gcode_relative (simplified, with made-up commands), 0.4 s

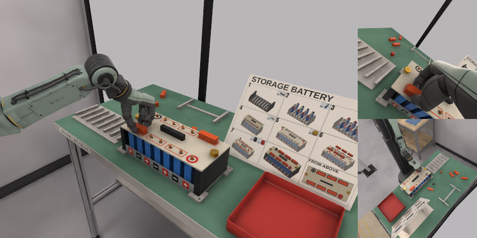R 464 -59 984, 1 1 -100, 99 12 1, 16, tips 18 38 148, 31 72 150, 7 73 150, -13 52 68. Base. Camera 70 -658 1414, 61 62 -49, 72 -69 2

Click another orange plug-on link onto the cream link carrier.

G91 G1 X0.1 Y0.3 Z9.1 A0.0 B0.0 C0.0 S17.3
M100 (thumb) -2.9 -21.2 6.1
M100 (index) 1.2 11.2 3.1
M100 (middle) 0.1 8.8 4.3
